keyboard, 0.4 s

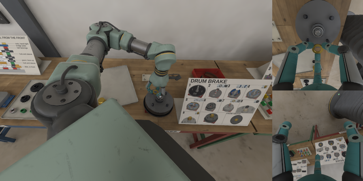R 522 221 -148, 0 100 0, -67 0 74, 142, tips 0 -82 147, 71 41 147, -71 41 147. L 110 500 355, -1 100 -1, 48 0 -87, 26, tips 0 21 146, 18 -10 146, -19 -11 146. Base. Head 48 54. Camera 680, 0 81 59, 100 0 0

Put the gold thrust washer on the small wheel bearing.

R> d1 L> d24 f19 s2 x15
